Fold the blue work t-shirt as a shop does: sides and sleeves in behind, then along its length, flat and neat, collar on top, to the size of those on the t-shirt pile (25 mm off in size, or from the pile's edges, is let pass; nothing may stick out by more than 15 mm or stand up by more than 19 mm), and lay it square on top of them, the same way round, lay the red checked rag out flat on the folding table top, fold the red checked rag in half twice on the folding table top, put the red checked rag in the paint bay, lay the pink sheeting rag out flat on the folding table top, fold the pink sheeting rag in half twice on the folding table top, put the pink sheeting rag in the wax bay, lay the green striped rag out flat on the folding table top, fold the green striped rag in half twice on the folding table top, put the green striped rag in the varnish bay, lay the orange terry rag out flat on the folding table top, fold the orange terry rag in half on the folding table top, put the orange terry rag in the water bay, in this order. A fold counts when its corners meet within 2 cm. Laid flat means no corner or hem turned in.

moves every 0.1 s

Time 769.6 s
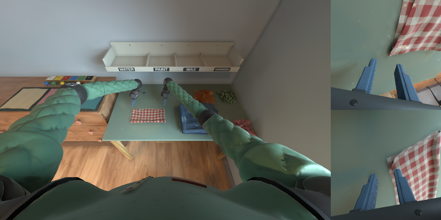C553 R497701426481588457500456410030e564633336 L421701423470586459501457410032e384591347 E500552

R501492501512499496504 L501492501512498494500
R502492498512499497500e511502498 L500492499512498494500e481495492
R500490495512499497500e513503497 L501490496512498494504
R501489493512499497500e512504495 L501488494512498494500
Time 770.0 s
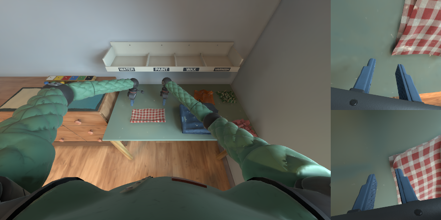C553 R497697425487596474499474403034e573636333 L421698423479594475500474403036e371587342 E500552

R500489490512499497504 L501488492512499494500
R501488488512499497500 L501487490512499494500
R500487485511500497500 L501487486512499494503
R501486480511500497500 L501486481512499494500
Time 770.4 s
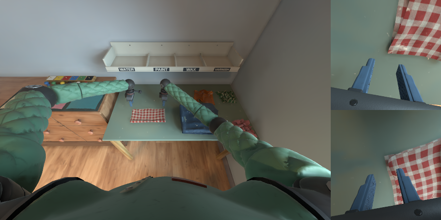C553 R497693421492599492499492400038e582640327 L421693420488599492500492400039e356584333 E500552

R502485477511500497503 L501486476511500494500
R501487478510500498500 L501487478509500495500
R501491484507500499500 L501490483507500497500
R501495491 L501495491
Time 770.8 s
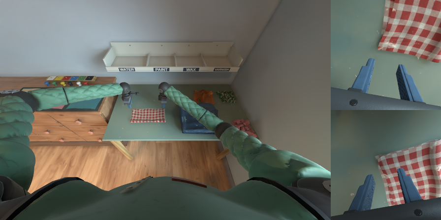C553 R497687413495600507499507400041e591644322 L421688412495600507501507400039e345581323 E500552

L501499497501500499504
hold
hold
L500497498500500500497
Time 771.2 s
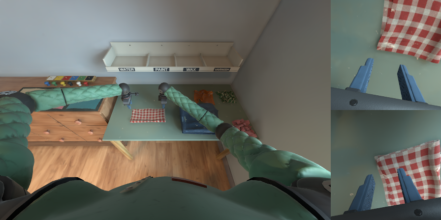C553 R497688412495600507499507400041e591644321 L421688411496600508501508400043e344581322 E500552

hold
hold
hold
L501499499
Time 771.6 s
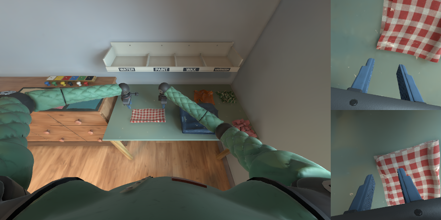C553 R497687412495600507499507400041e591644321 L421688411496600508501508400040e344581322 E500552

hold
hold
L501498499
hold
hold
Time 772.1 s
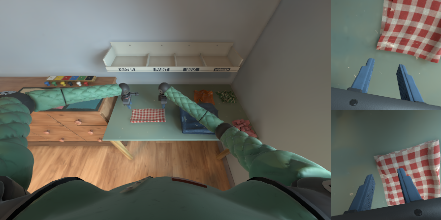C553 R497687412495600507499507400041e591644321 L421688411496600508501508400040e344581322 E500552

R496504494499500499509e493498504 L507504494499500500509
R491510488499499499526 L512510489498500499527
R487516483498499499500 L516516485497499499500
R486520482496499498516 L517518484497499499515e513511509
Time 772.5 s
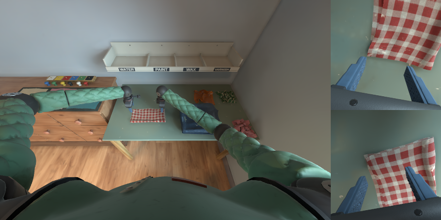C553 R492693407497600504500504400077e589646321 L426694406497600504502504400077e345584322 E500552

R488521484496499498500 L515521484496499498500
R494520489497499499500 L508519489497499498500
R498520493 L505519492
R500518496 L502517495
